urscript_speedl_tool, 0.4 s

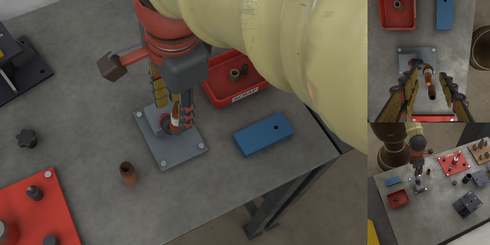R -18 545 290, 0 100 -1, 48 -1 -88, 42. Camera 714, -1 90 44, 100 1 0

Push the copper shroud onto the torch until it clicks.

speedl(in_tool([-0.004, 0.001, -0.060, -0.01, 0.00, -0.17]), a=5)
rq_move(173)
